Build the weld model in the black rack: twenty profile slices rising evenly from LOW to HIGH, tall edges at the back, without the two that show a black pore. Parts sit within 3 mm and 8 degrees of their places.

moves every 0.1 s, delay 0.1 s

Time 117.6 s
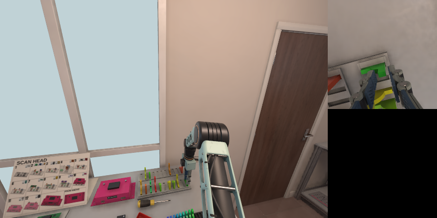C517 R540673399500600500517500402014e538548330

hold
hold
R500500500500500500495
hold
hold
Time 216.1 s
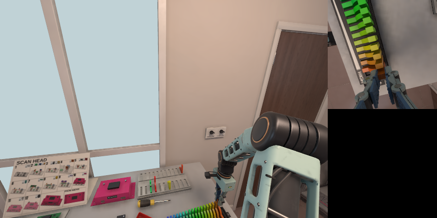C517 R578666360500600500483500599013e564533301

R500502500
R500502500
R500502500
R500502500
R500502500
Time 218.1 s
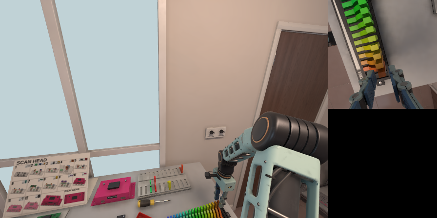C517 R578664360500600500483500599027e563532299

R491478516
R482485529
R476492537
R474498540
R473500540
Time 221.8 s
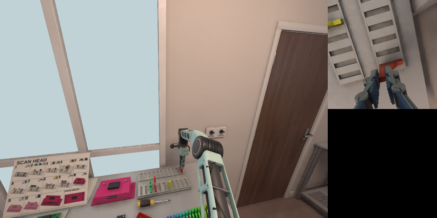C517 R537666425500600500482500598013e542569341

R501475499500507500500
R502471496500512500500
R504471493500516500500
R507476491499518500500
R508481490499519500500
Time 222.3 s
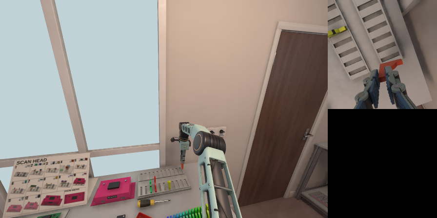C517 R538652423500600501503499600013e542561337

R509485488500519500500
R509487487500518500500
R509489487499518501500
R509491486499519500500
R510493485500518500500
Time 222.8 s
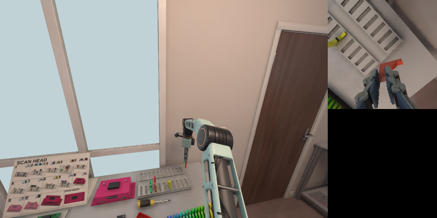C517 R543645416500600500538500592013e543551331

R510494485500518500500
R510495486499519500500
R510496486499519500500
R510497486500518500500
R510498486500518500500
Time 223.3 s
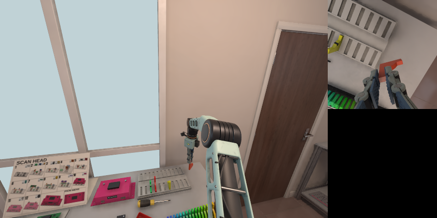C517 R548642408500600500568500573013e544544324

R510498486499518500500
R510498487499518500500
R510499486500519500500e503490489
R510500485500519500500
R511500485500518500500
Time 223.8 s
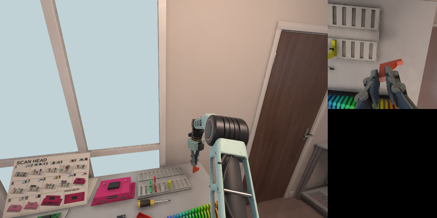C517 R553641400500600500590500545013e544538319

R510500486499518500500
R510500486499518500500
R510499486500518500500
R510499486500518499500
R510500486500519500500
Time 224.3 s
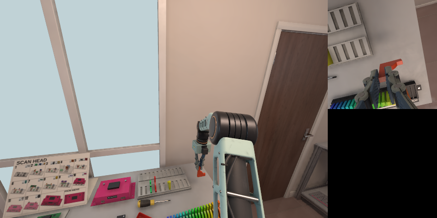C517 R558641393500600500599500515013e544535315

R510501486500519500500
R510500486499518500500
R510499487499518500500
R510500486500519500500
R511500486500519500500
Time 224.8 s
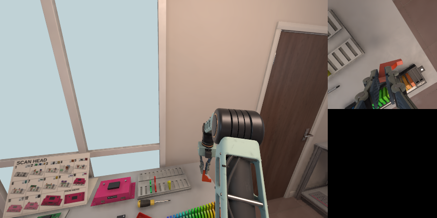C517 R563641386500600500598500479013e543532311

R511500485500518500500
R511500485500518499500
R510500486500519499500
R509500485499519500500
R509500485499518500500
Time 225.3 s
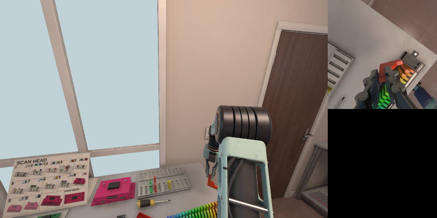C517 R570641377501600500582500443013e542528306

R510500486500518500500
R510501486500518500500
R510501486500519500500
R510501486500519500500
R510502487500518500500
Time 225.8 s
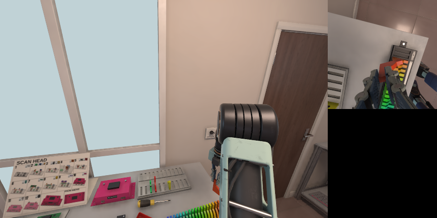C517 R575642369500600500557500418013e541526302

R510505487499518500500
R510507487499518500500
R509511487500518500500
R507520490500516499500
R505529493500512500500
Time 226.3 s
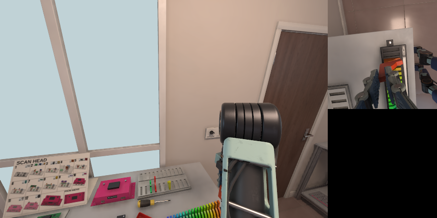C517 R580646363500600500525500403013e542526303

R503534497500507500500
R501533499
R499526500
R499518501
R500510500
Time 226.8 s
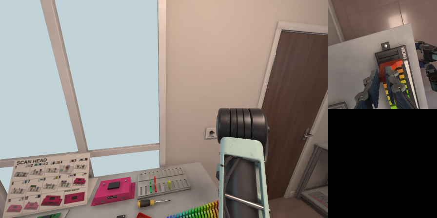C517 R581662361500600499517499401013e545532310

R500506500
R500503500
R500502500
hold
R500500500
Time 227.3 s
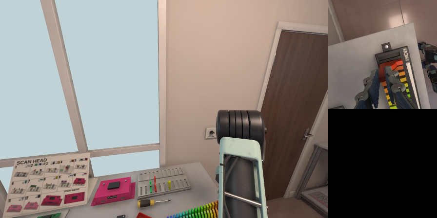C517 R581665361500600500517500401013e545532311

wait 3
R500501499501500500500
R499501499
R499501499
R500502500
hold
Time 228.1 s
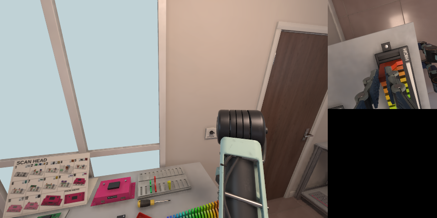C517 R581665361500600500517500401013e545532311

R500502501
R500502500
R500502500
R500503499
hold
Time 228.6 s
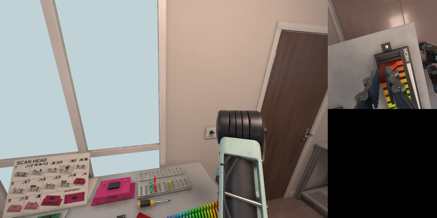C517 R581667361500600501517500401013e546533312

R500502500
R500502500
hold
R499501500
hold
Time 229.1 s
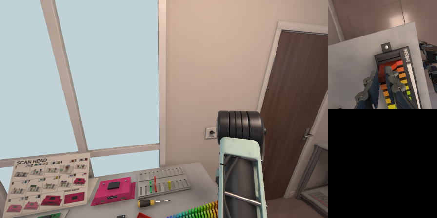C517 R581668361500600500517500401013e546533312

hold
hold
R500500500500500500514
hold
hold
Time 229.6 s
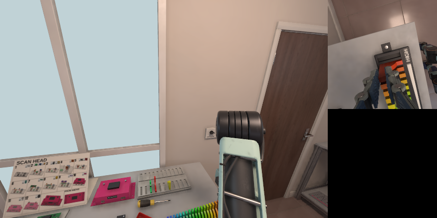C517 R581668361501600501517500401026e546533312

hold
hold
hold
R500495500
R500489500
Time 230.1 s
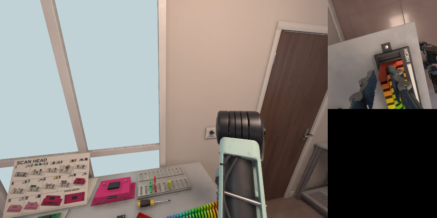C517 R581667361500600501517500401027e546533312

R499482500
R495477502
R484478508
R472484513
R462492516
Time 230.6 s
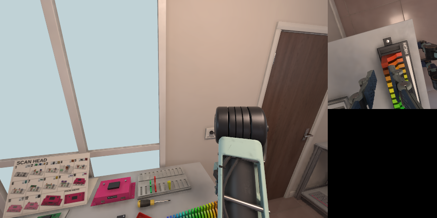C517 R574657364501600501517501401027e540529307

R458498516
R456500516499499501500
R456500516
R456501517
R457501517
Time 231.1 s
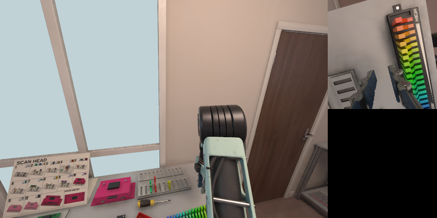C517 R550656373500600500518500402027e530529309

R457500517
R457499517
R458499516e486505506
R459500516
R458500516
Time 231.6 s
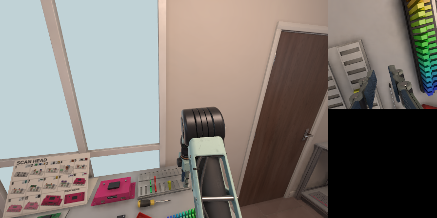C517 R527656383500600500518500402027e521532313

R457500517
R455500517
R456500515
R456500516
R457501517
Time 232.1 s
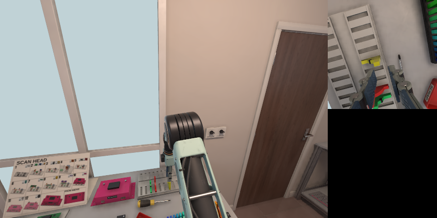C517 R503656392500600500518499402027e510538318

R459502517501499500500
R460505516
R471513511
R483521507
R494521503500500501500
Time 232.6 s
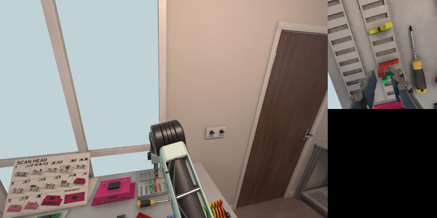C517 R486661399501600500518500402027e502547324

R499516500
R501510500
R501505500
R500503500
R500502500
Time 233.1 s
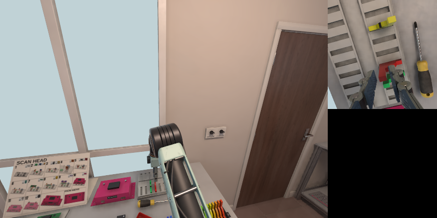C517 R485667399500600500518500402027e501549326

hold
R501501500
hold
R500500500
R500500500500500500482
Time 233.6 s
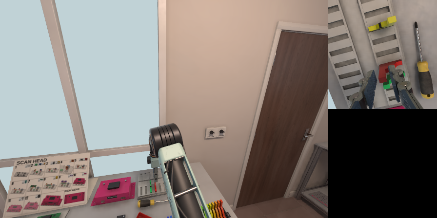C517 R485667399500600500518500402027e501550326

hold
R500500500
hold
hold
R500500500500500500495
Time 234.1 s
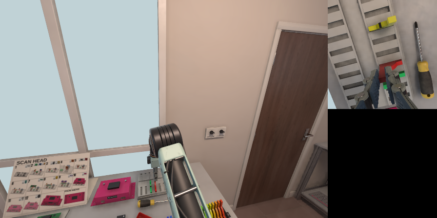C517 R485667399500600500518500402013e501550326

hold
hold
R500494500
R500488500
R501479500
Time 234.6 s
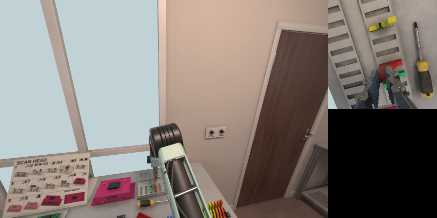C517 R485665399500600500518500402013e501548325

R502472499
R508467497
R515464495
R524467491
R533472488
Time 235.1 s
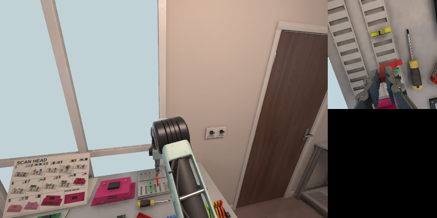C517 R492647396500600500518500402013e506539318

R539480486
R541486485
R542492485
R544496484
R544499484499501499500
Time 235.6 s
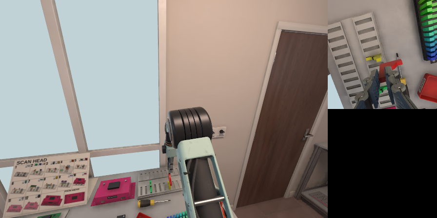C517 R514640388499600500518500402013e516530309

R544500483
R544502484
R544502484500500500500
R544501483
R543499483
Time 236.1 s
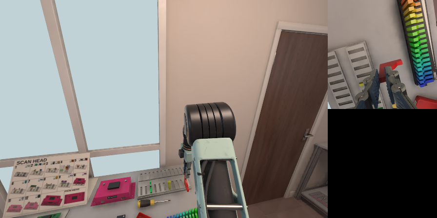C517 R539641379500600500518500402013e525526304

R543499484
R543500485
R544500485
R545500485
R545499484
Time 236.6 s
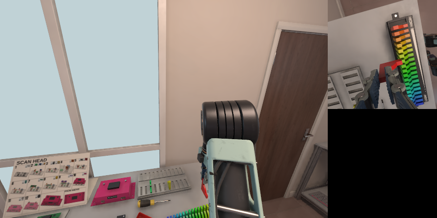C517 R563641370500600500518500402013e533525301

R544500484
R545503484
R541509485
R527523491500501499500
R512536496e513511516
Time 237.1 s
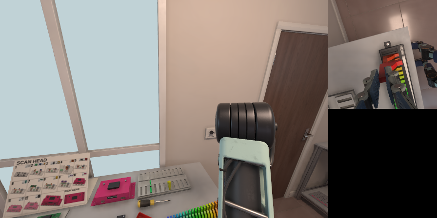C517 R584646362500600500517500401013e541527304

R503540499
R500535499
R499526499
R499517500
R500510500
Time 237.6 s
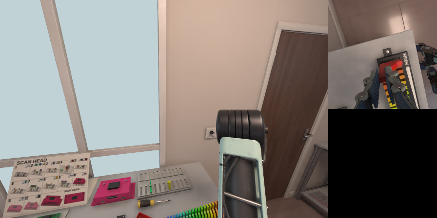C517 R585663362501600500517500401013e545533311

R500506500
hold
R500501500
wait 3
R500500500
R501501500
R501502500500499501500
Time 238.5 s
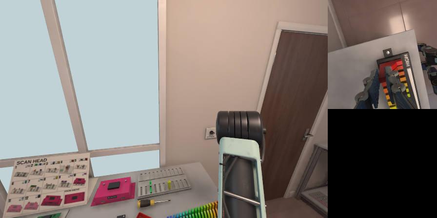C517 R585664362501600500517500401013e546533312

R501502500
R501502499
R500502499
R500503500
R500503500
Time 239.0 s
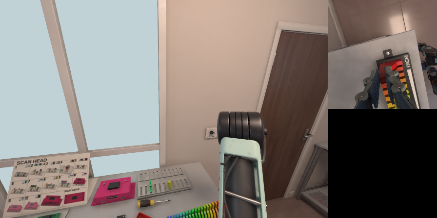C517 R586666362500600500518500402013e547534313

R500502500
R500502500
R500502500
R500502500
R500502500
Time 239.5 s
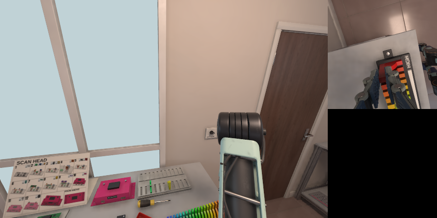C517 R586667362500600500518500402013e547535313

hold
R500501500
hold
hold
R500501500500500500514
hold
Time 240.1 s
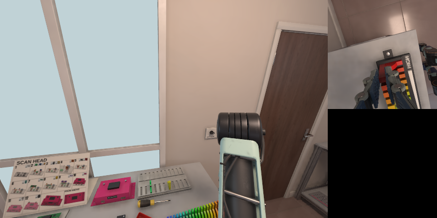C517 R586668362500600500518500402016e547535314

hold
hold
hold
hold
R500496500500500500540
R500493501500500500540
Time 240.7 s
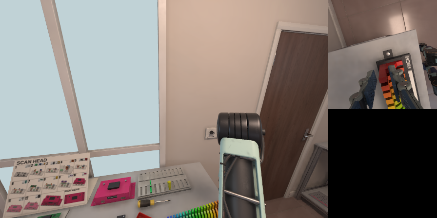C517 R586668362500600500518500402027e547535314

R500490501500500500540
R500487500500500500540
R500484499500500500540
R500484499500500500540
R500486501500500500540
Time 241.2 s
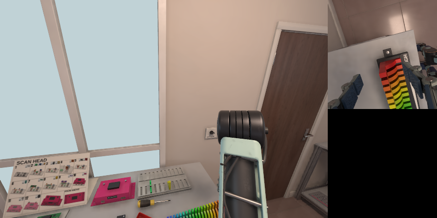C517 R586662362500600500518500402089e546532311

R499488501500500500535
R498485500
R496481499
R492477500
R488475500
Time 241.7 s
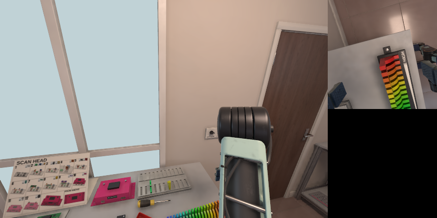C517 R584652362500600500518500402138e542528305

R483475501
R479476500
R474478499
R469479499
R465482500
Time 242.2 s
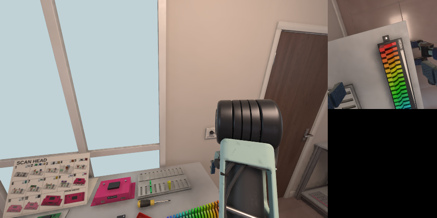C517 R573638362500600500518500402138e535522295

R461483502
R456485501
R452487499
R449488499
R449489500
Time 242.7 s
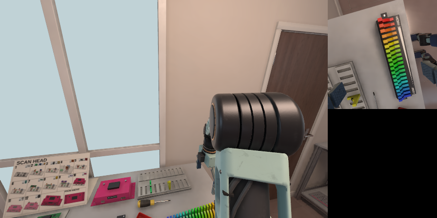C517 R549630362500600500518500402138e529518286

R448492501
R451494500
R458495500
R467495500
R476496500
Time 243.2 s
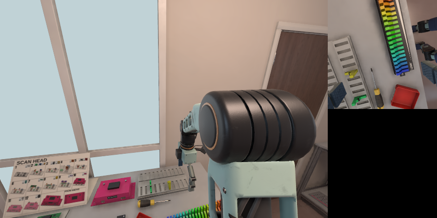C517 R523626362501600500518500402138e524517283

R483498500
R491499500
hold
hold
hold
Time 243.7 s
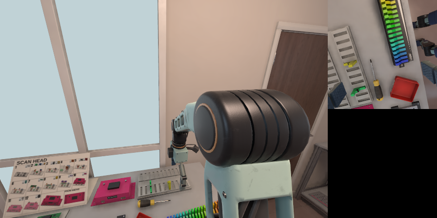C517 R517625362500600500518500402138e523517282

hold
hold
hold
hold
hold
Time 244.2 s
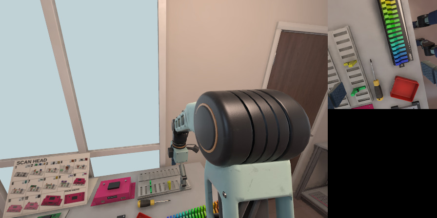C517 R517625362500600500518500402138e523517282

hold
hold
hold
